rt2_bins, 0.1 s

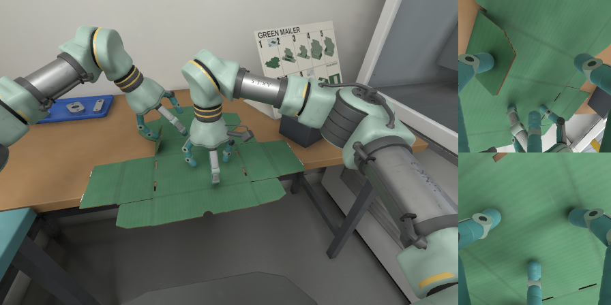R 532 -38 17, 0 1 -100, -56 83 0, 84, tips 0 -50 146, 43 25 146, -44 25 146. L 652 56 81, 18 -44 -88, 86 -36 35, 97, tips 0 56 147, 49 -29 147, -48 -28 147. Base. Camera 111 -14 401, 77 -13 -63, -17 -99 0

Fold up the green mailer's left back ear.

0 128 128 128 129 128 128 104 128 128 128 128 128 128 128 128 128 128 123 121 128 128 128 86 128 128 128 128 128 128 128 128 128 128 128 128
